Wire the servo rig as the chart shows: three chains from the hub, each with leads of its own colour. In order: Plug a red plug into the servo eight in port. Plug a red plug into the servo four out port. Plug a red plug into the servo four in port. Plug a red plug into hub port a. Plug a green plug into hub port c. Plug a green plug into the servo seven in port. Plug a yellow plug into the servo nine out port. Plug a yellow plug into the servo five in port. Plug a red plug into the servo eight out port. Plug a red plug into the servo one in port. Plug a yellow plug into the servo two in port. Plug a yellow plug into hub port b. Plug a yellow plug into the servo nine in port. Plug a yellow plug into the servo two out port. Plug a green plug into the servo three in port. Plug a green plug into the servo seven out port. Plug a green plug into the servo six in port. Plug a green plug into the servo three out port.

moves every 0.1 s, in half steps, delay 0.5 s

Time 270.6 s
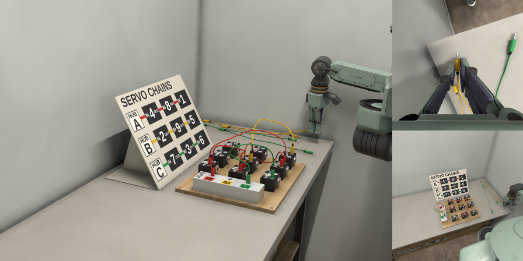C518 R619634693504600504431506428010e695588649

R437494469499530503500
R437498474502532504500e462472513
R435502477504534505500
R430506482507536506500
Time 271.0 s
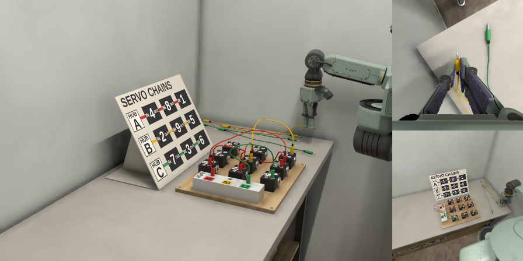C518 R611628687504600503421505439010e690584651

R427508485507536506500e449490523
R425510486507536506500e443510533
R430512486507536506500
R432514485506534504500
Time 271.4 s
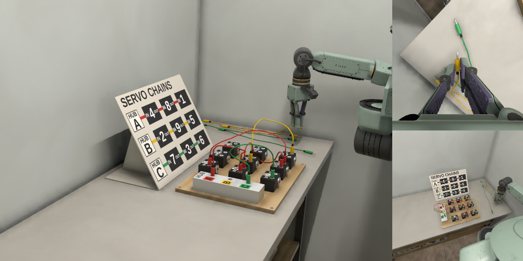C518 R597626680503600503409504458010e682578655

R436514485510534502500e439494519
R439518486512534501500e435514526
R444524488513532500500
R448528488513530499500
